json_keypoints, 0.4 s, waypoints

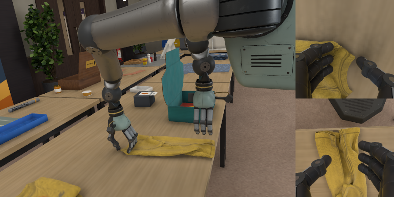R 274 -72 112, 0 0 -100, -27 96 0, 46, tips 0 -33 145, 23 31 146, 0 31 147, -23 31 147. L 572 68 22, -8 -3 -100, 95 31 -9, 39, tips 0 29 145, 23 -28 147, 0 -28 147, -23 -28 146. Base. Camera -31 655 480, 58 -76 -30, -80 -59 -9
{"right": {"points": [273.8, -72.0, 231.6, 283.1, -104.1, 111.7, 264.8, -40.3, 111.5], "thumb": [0.0, -32.7, 144.8], "index": [23.0, 31.4, 146.5], "middle": [0.0, 31.4, 146.9], "ring": [-23.0, 31.0, 146.7]}, "left": {"points": [582.6, 71.8, 141.4, 600.5, 77.2, 19.2, 544.3, 59.1, 24.6], "thumb": [0.0, 29.3, 144.6], "index": [23.0, -27.7, 146.5], "middle": [0.0, -27.6, 146.5], "ring": [-23.0, -27.8, 146.3]}, "base": [0.0, 0.0, 0.000]}

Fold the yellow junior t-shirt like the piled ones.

{"right": {"points": [278.9, -72.6, 214.1, 291.3, -115.0, 94.9, 268.4, -34.3, 93.3], "thumb": [0.0, -42.5, 144.7], "index": [23.0, 40.4, 146.5], "middle": [0.0, 40.4, 146.9], "ring": [-23.0, 40.5, 146.7]}, "left": {"points": [582.7, 71.3, 141.7, 600.8, 76.8, 19.5, 544.4, 58.6, 24.8], "thumb": [0.0, 29.8, 144.6], "index": [23.0, -26.9, 146.5], "middle": [0.0, -26.8, 146.5], "ring": [-23.0, -27.5, 146.3]}, "base": [0.0, 0.7, 0.000]}
